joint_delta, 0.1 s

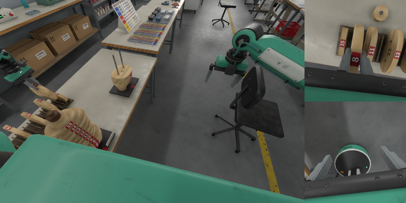R joints 82 41 -75 97 -94 101 -120, 611 -208 1054, 0 0 -100, -8 -100 0, 110. L joints 98 76 -124 44 -56 84 -131, 464 802 937, 0 -29 -96, -100 5 -2, 20. Torso joints 671. Base. Camera 129 19 1454, 59 13 -80, 22 -98 0

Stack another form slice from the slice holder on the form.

R500501500500500500500500 L621574513668357476661480 B500500500
